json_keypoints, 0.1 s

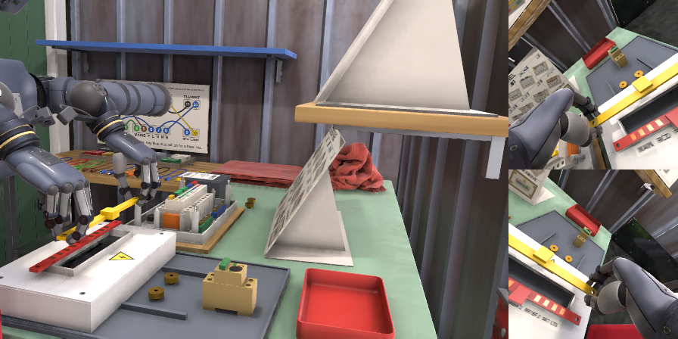R 443 -355 952, 4 -1 -100, 99 -13 4, 12, tips 15 34 124, 24 60 125, 6 61 125, -10 43 56, -22 42 51. L 472 -131 951, 4 0 -100, -99 14 -4, 12, tips 15 -32 124, 24 -59 125, 6 -59 126, -11 -43 56, -22 -42 51. Base. Camera 774 -968 1192, -8 98 -19, 99 9 5
{"right": {"points": [437.9, -354.8, 1072.2, 427.5, -353.5, 951.6, 459.0, -357.5, 953.0], "thumb": [15.0, 33.8, 124.2], "index": [23.8, 60.4, 125.1], "middle": [5.9, 60.8, 125.0], "ring": [-10.4, 43.2, 55.9], "little": [-22.1, 41.6, 50.9]}, "left": {"points": [467.0, -130.4, 1071.3, 456.4, -128.8, 950.8, 487.8, -133.1, 952.1], "thumb": [15.3, -32.4, 124.2], "index": [23.8, -59.2, 125.4], "middle": [6.3, -58.9, 125.5], "ring": [-10.6, -43.2, 55.6], "little": [-22.0, -42.0, 50.9]}, "base": [0.0, 0.0, 0.000]}

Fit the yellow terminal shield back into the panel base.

{"right": {"points": [449.3, -314.3, 1073.2, 444.9, -313.9, 952.8, 464.7, -316.4, 953.7], "thumb": [17.0, 49.3, 119.2], "index": [22.8, 52.9, 122.6], "middle": [5.9, 54.3, 122.5], "ring": [-10.5, 43.5, 55.8], "little": [-21.6, 41.6, 50.8]}, "left": {"points": [478.5, -90.0, 1071.9, 473.5, -89.3, 951.6, 493.3, -92.0, 952.4], "thumb": [16.2, -43.0, 121.1], "index": [23.1, -54.5, 123.7], "middle": [6.0, -53.2, 123.3], "ring": [-10.8, -43.6, 55.3], "little": [-21.4, -41.7, 51.2]}}
